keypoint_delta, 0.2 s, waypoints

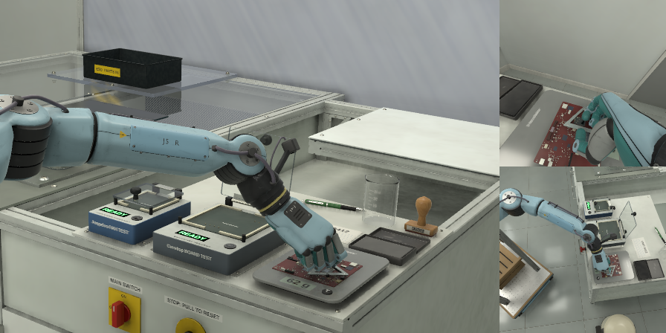R 145 572 1329, 24 90 36, 78 4 -62, 8, tips 18 30 106, 18 63 107, 6 44 75, -10 40 66, -21 39 60. Camera 605, 1 29 96, 100 -4 0

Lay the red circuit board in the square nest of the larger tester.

R501507501496499503503499497t500500499i500500500m500500500r500500500l500500499
